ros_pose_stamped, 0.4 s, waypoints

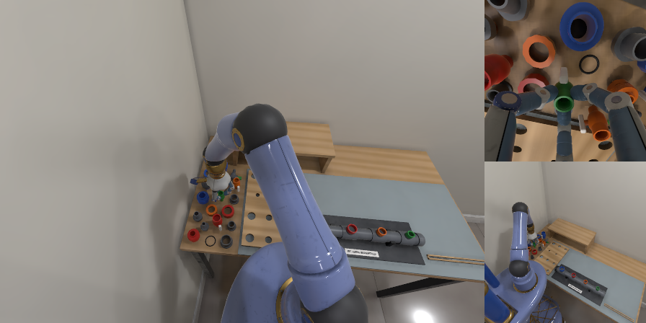R 439 289 74, 0 0 -100, 97 -24 0, 19, tips 0 -19 146, 15 7 145, -16 8 145. Base. Camera 15 159 842, 61 6 -79, 10 -100 0
pose: {position: {x: 0.4385, y: 0.2889, z: 0.0740}, orientation: {x: 0.788, y: 0.615, z: 0.001, w: 0.001}}
gripper: {position: 0.0192}
thumb: {thumb_x: 0.0000, thumb_y: -0.0185, thumb_z: 0.1455}
index: {index_x: 0.0147, index_y: 0.0074, index_z: 0.1452}
middle: {middle_x: -0.0161, middle_y: 0.0077, middle_z: 0.1455}
base: {forward: 0.0000, left: 0.0000, turn_left: 0.000}

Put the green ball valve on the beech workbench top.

pose: {position: {x: 0.4394, y: 0.2886, z: 0.0528}, orientation: {x: 0.788, y: 0.616, z: 0.003, w: 0.001}}
gripper: {position: 0.0040}
thumb: {thumb_x: 0.0000, thumb_y: -0.0081, thumb_z: 0.1406}
index: {index_x: 0.0096, index_y: 0.0033, index_z: 0.1427}
middle: {middle_x: -0.0080, middle_y: -0.0012, middle_z: 0.1400}
base: {forward: 0.0000, left: 0.0001, turn_left: 0.000}
